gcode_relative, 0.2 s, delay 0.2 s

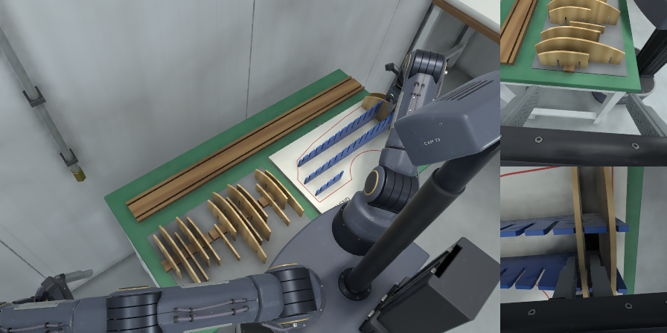R 295 -695 97, 0 0 -100, -11 -99 0, 16. L 395 509 211, -9 -76 -64, -99 11 0, 110. Base. Camera -22 465 1191, 37 -42 -83, -69 -72 5

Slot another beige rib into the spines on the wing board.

T1 G91 G1 X1.2 Y21.5 Z16.2
